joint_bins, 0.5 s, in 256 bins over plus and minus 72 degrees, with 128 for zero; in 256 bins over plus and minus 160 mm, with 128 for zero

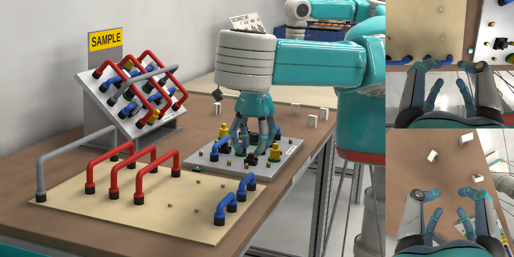R joints 56 92 -47 119 100 -91 -60, 371 -400 145, 0 0 -100, -23 97 0, 45, tips 0 -29 123, 29 0 123, 0 30 123, -30 0 123. L joints 72 77 -66 144 -88 85 38, 287 254 100, 1 -1 -100, 71 -71 1, 41, tips 0 28 123, 28 0 123, 0 -27 123, -27 0 123. Torso joints 434. Base. Camera -67 1396 477, 38 -88 -27, -91 -41 3

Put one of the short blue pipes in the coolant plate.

128 128 128 128 128 128 128 91 128 128 128 128 128 128 128 128 128 128 128 128 86 121 173 128 123 151 119 84 128 128 128 128 128 128 128 128 128 128 128 128 128 128 128 128
